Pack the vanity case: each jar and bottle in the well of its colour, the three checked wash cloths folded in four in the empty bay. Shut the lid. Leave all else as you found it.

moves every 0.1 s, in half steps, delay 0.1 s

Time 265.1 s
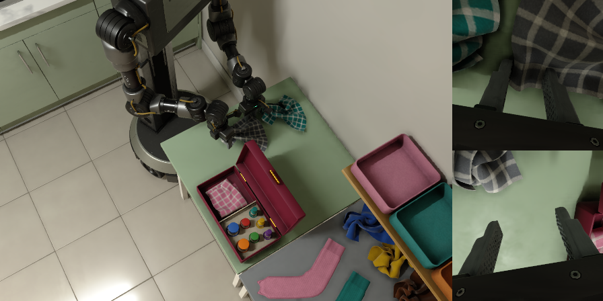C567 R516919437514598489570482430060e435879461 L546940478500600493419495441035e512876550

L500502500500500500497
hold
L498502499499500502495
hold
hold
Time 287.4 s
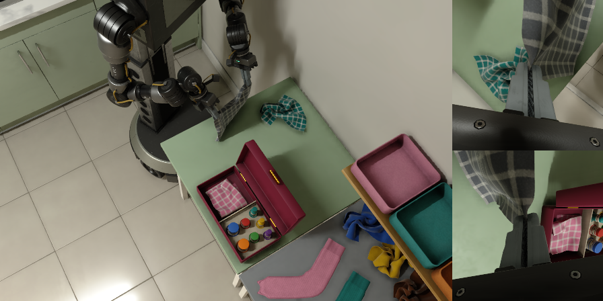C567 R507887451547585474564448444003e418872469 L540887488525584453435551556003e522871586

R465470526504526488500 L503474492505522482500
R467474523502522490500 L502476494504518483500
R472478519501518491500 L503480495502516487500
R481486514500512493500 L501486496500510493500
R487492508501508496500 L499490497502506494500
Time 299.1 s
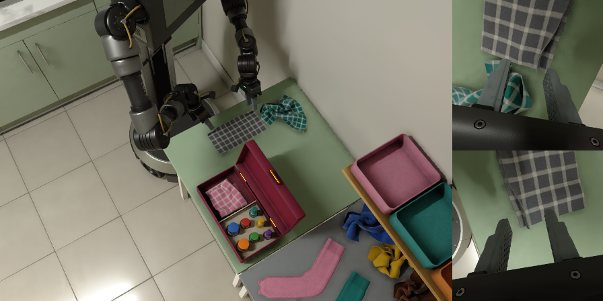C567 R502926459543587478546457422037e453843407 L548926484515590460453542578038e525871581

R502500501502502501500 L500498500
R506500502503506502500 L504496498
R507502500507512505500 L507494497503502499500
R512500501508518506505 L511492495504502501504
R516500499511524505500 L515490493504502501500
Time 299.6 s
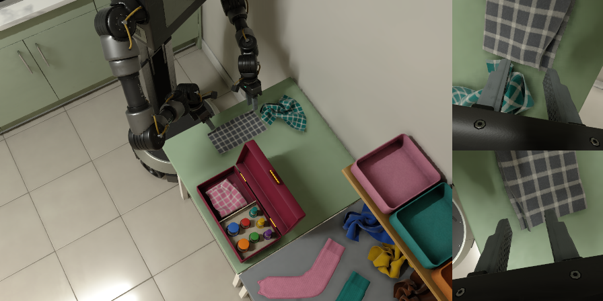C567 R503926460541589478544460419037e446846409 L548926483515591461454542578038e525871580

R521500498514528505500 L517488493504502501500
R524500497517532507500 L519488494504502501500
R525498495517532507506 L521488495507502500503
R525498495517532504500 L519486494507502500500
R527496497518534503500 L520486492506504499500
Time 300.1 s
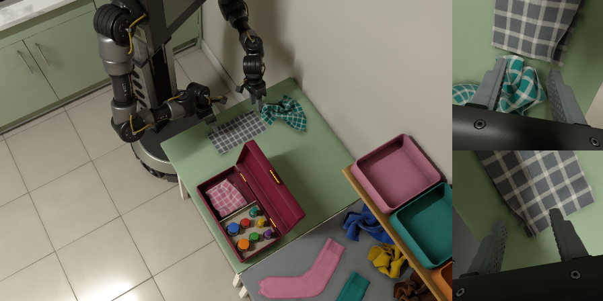C567 R507927459530594482524474407048e427862429 L553923482514592464455538581045e524871574

R527498497518534503500 L521486490504504501500
R527498497516534501505 L522486493506502502503
R528498498517534500500 L520486492507502500500
R526498498517534500500 L520488492506504499500
R524500500513534502500 L520488492506504499500
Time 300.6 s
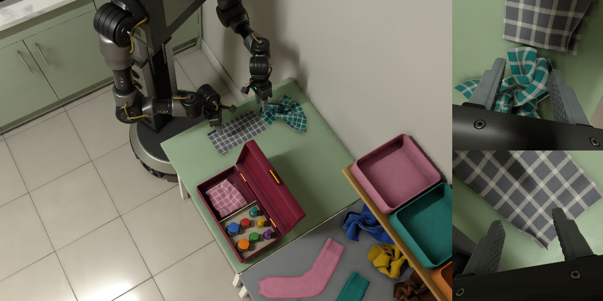C567 R514926459524597489496490401053e426871452 L558919480513594469457534584048e523871566

R526500501510534502505 L519488494507502500504
R526502501507534505500 L520490492507502500500
R524504500504536505500 L522490493506502499500
R526506501504538505500 L520492492504504501500
R525506503504536508505 L522492493507504500504
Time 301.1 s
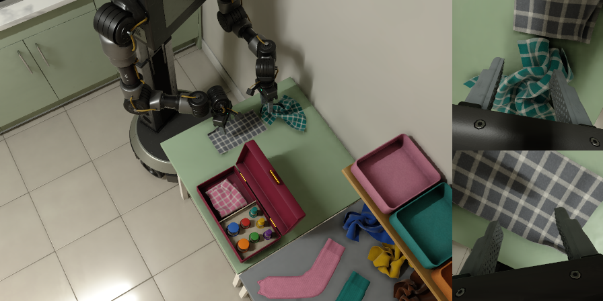C567 R520927459518598492466498406058e434872461 L563916478513596473460529587052e524869558

R525504505504536508500 L520492492
R524506504504536508500 L520492492506502499500
R525506503505536506500 L522492493506504499500
R525506503505536506506 L520492492507504500504
R524504504507536505500 L520492492507502500500
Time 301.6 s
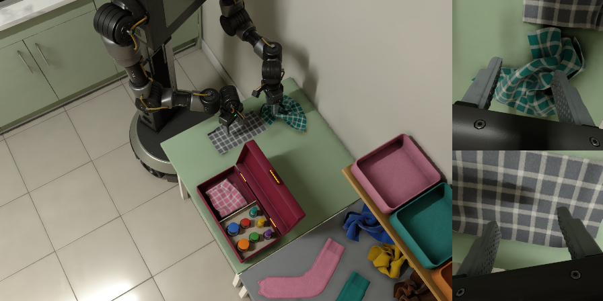C567 R527929460509599492437499422063e445871463 L569915476512597478462525589056e527867552

R524506504505534503500 L517492493506502499500
R519504504505528503500 L516492494504502498500
R517504504505522503500 L512494496503502499500
R510502502503516502500 L509496497503502499500
R507500500502510501500 L507498497
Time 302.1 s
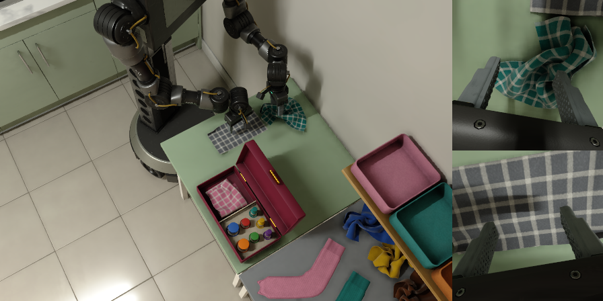C567 R532930461503600495418500442069e453869466 L573913474512598482464521591060e531865547

R503500499500506500500
hold
hold
hold
R499504502
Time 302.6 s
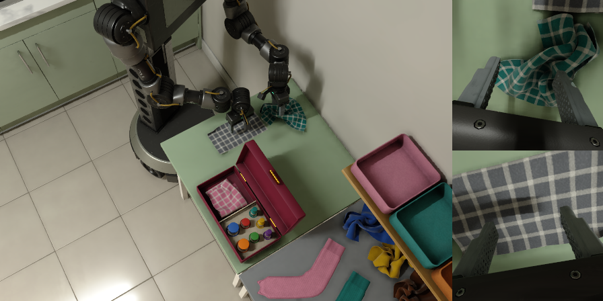C567 R533930461502600495415500447069e455869466 L574913474512598483465520591060e532865547

R499512502
R500520500500498500500
R501526498
R500528500
R500526500
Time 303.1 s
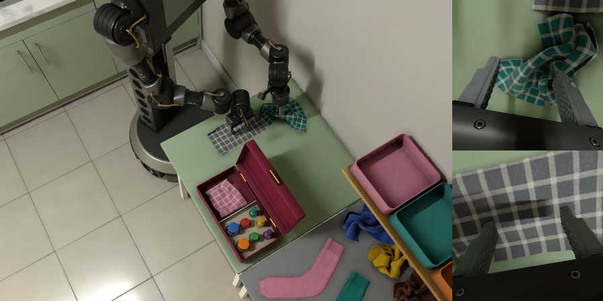C567 R533935461502600496416500446069e455869466 L574913474512598483465521591060e532865547

R500522500
R500516500
R500512500
R500506500
hold
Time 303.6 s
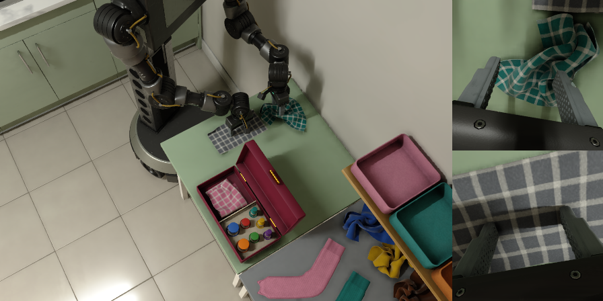C567 R533939461503600496416500446069e456868466 L574912474512598483465521591060e532865547

hold
R500504500500500500495
hold
hold
hold
hold
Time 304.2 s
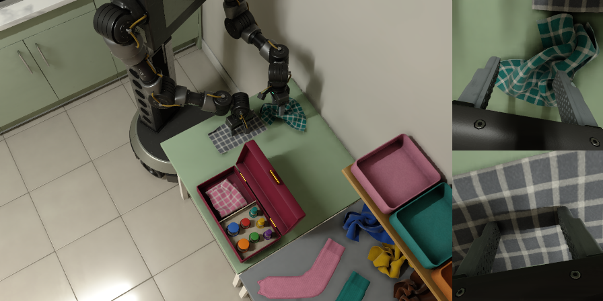C567 R534939461503600496416500446065e456868466 L574913474512598483465521591060e532865547

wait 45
R497504501500500500494
hold
hold
R498504499499500502497
hold
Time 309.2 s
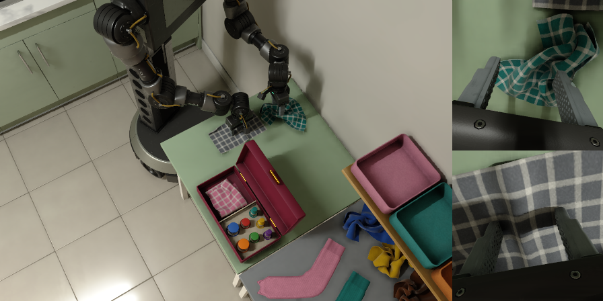C567 R533939461503600496416500446059e456868466 L574912474512598483465521591060e532865547

hold
R498504499500500500496
L500500500
hold
R497504501500500500494
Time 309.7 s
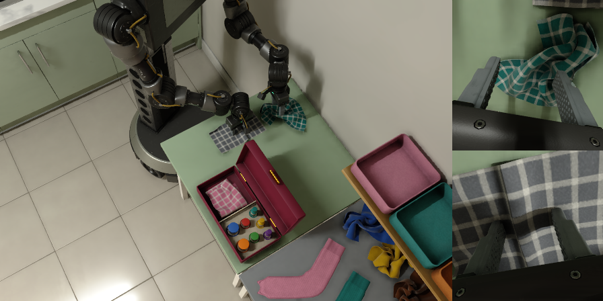C567 R534939461503600495416500446052e456868465 L574912474512598483465521591060e531865547

hold
hold
hold
R498504499501500503494
hold
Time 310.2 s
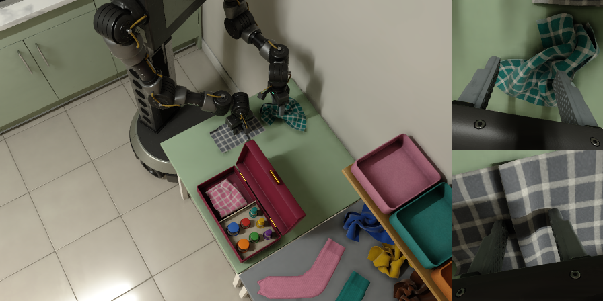C567 R533939461503600495416500446041e456868466 L574912474512598483465521591060e531865547

R498504499500500500500
hold
hold
hold
R498504499499500502494
hold
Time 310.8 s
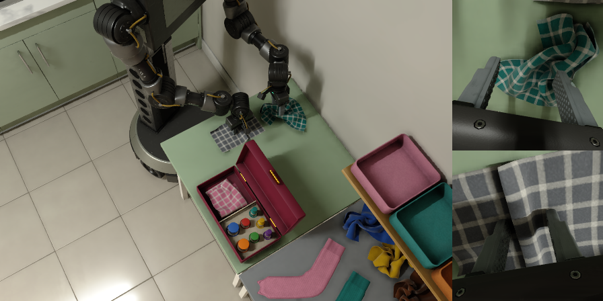C567 R533939461503600496416500446041e456868466 L574912474512598483465521591060e531865547

hold
hold
hold
hold
R497504501500500500494
hold
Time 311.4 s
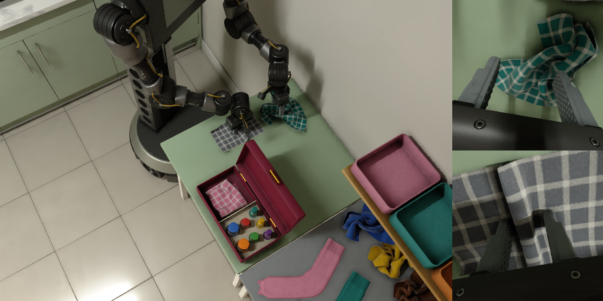C567 R534939461503600495416500446035e456868466 L574912474512598483465521591060e531865547

hold
hold
R498504499500500500494
hold
hold
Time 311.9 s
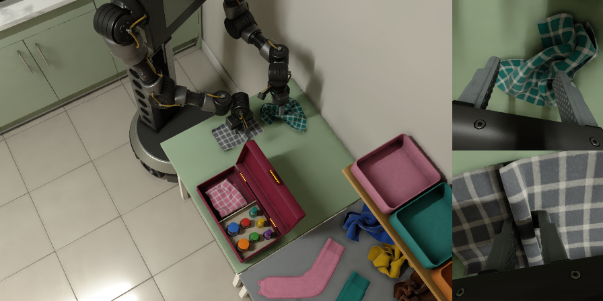C567 R534939461503600496416500446024e456868466 L574912474512598483465521591060e531865547

hold
R498504499499500502493
hold
hold
hold
R497504501500498500494
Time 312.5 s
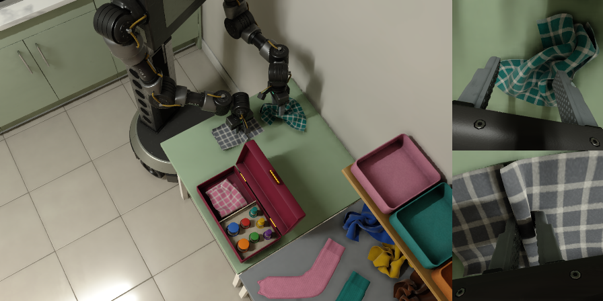C567 R534939461503600495416500446018e456868465 L574912474512598483465521591060e531865547

hold
hold
hold
R498504499502500501495
hold
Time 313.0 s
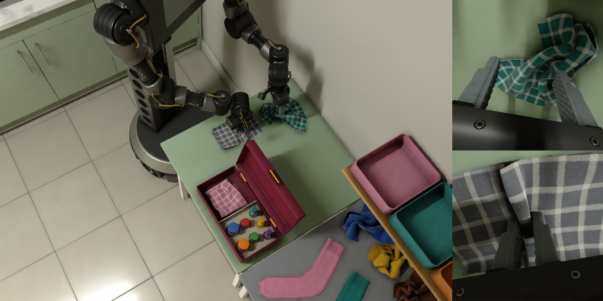C567 R534939461503600495416500445013e456868465 L574912474512598483465521591060e531865547

hold
hold
R496504499499500502494
hold
hold
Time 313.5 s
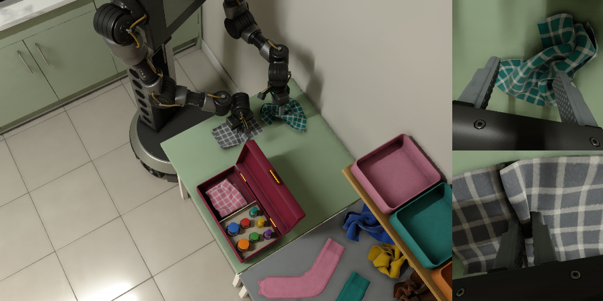C567 R534939461503600496416500445011e456868466 L574912474512598483465521591060e531865547

hold
hold
R498504499
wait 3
R498502499
hold
R497500498
R497496498
R498490499499500497500
R498484499
R498478496501498496500
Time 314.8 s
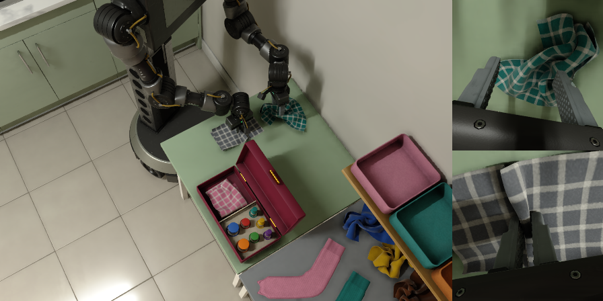C567 R533938461503600496416500445011e455868466 L574913474512598483465520591060e531865547

R498470496502494494495
R498464496500494493495
R496462492500492493495
R492460490497488493500
R487460484497484493500
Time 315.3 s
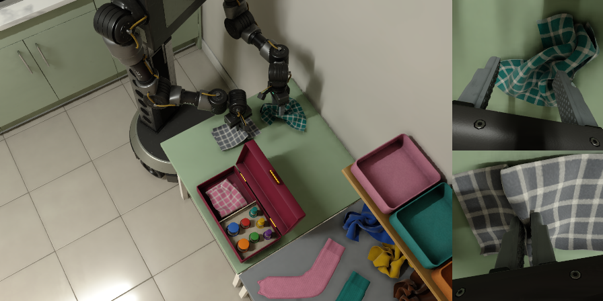C567 R533930459509600496419505442009e451870466 L574912474512598483465521591060e531865547

R483460479495478494500
R475460473492474494500
R472462471490470493500
R468462468490466493500
R468462468490466493500
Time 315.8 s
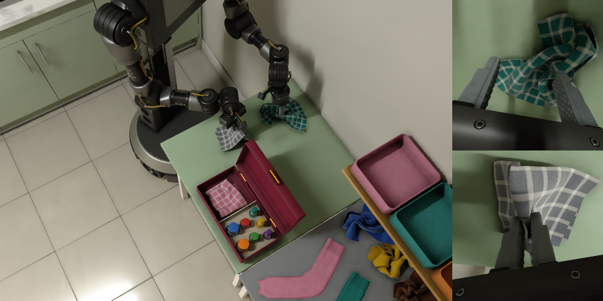C567 R528921454515599493431506428009e442871466 L574913474512598483465520591060e531865547

R470462467490466493500
R470466467489466495500e480502532
R470472467490466498500e490502535
R470476467489466502500
R468482466488466506500
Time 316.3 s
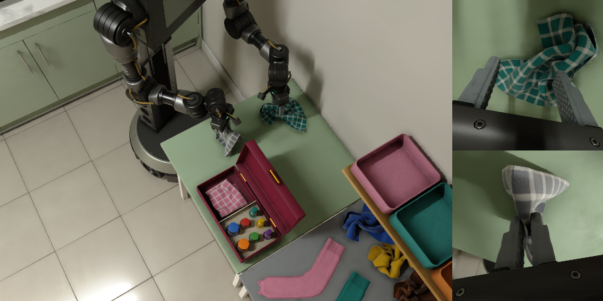C567 R519911445523597490459501409009e435872472 L574912474512598483465520591060e531865547

R468486466487466508500
R468486466487466508500
R470488467484466509500
R471488465483466507500
R469488464483466507500
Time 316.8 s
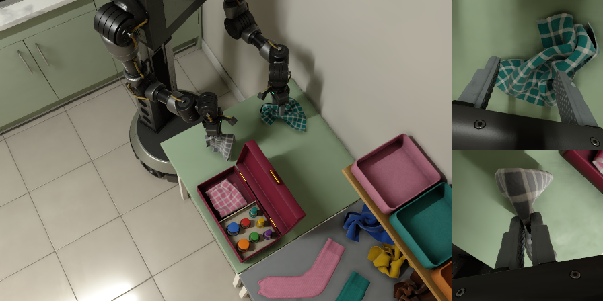C567 R511907437521597486489489401009e435872477 L574912474512598483465521591060e531865547

R470488462485466507500
R475490463485468507500
R479490461487468508500
R482492456487468508500
R488494455488468511500
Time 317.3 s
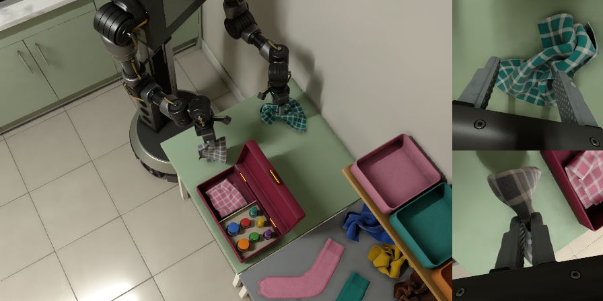C567 R505904428520596480517476404009e434872476 L574912474512598483465521591060e531865547

R492496455488470514500
R494496459491474513500
R497496466493480510500
R497498476495486507500
R499498484495492504500
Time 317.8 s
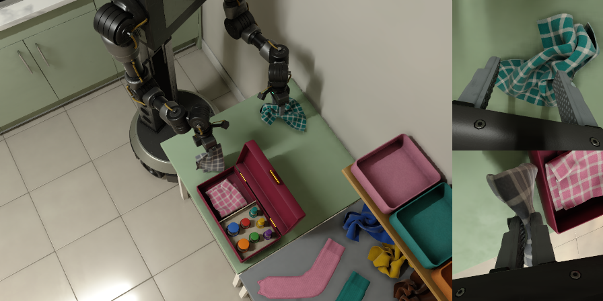C567 R502903416516596476545471415009e437872472 L574913474512598483465520591060e531865547

hold
hold
R500500500500500500500
hold
hold
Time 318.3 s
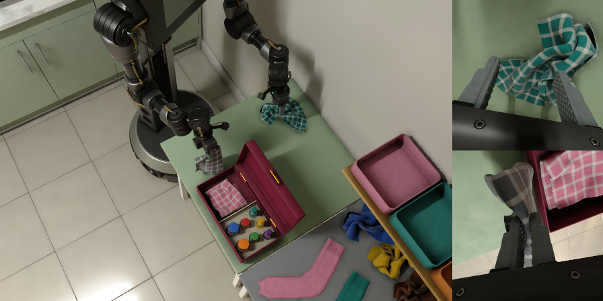C567 R502903414515595474549470418009e437872470 L574912474512598483465520591060e531865547

hold
hold
hold
hold
hold
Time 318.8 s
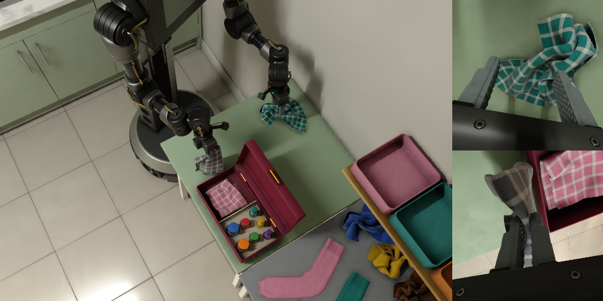C567 R502903414515595474549470418009e437872470 L574912474512598483465520591060e531865547

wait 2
R501500498
R503504495502500501500
R508508489503500502500
R511512484505500503500
R515514479505500503500
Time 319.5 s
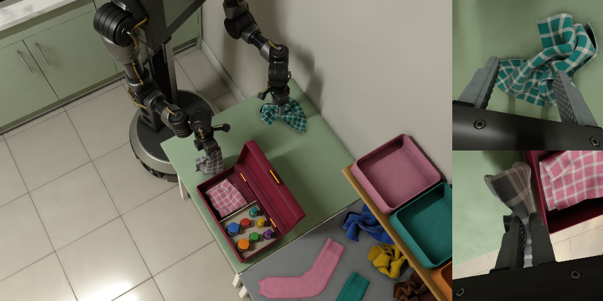C567 R503904413514596476549472417009e439872469 L574912474512598483465521591060e531865547

R515516474505500503500
R518518471505500503500
R519518469505500503500
R519518469506500502500
R519516469504500501500
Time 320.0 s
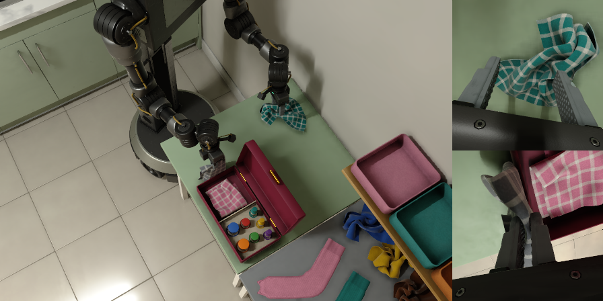C567 R507909406511597481550478416009e444871461 L574912474512598483465521591060e531865547

R519516469503500502500
R520516468503500502500
R522516469503500502500
R519518469
R518520471502500501500
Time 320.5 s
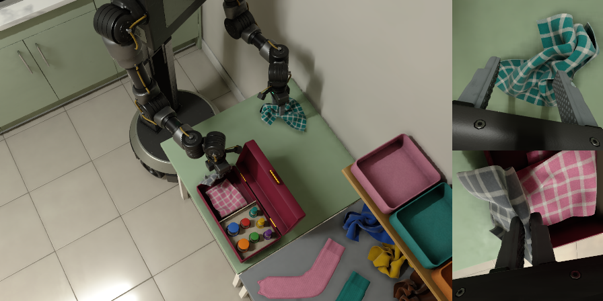C567 R512913398509598484550482416009e449868451 L574912474512598483465521591060e531865547

R518520471503500499500
R519522472504500501500
R518522471
R518522471502500501500
R518524471
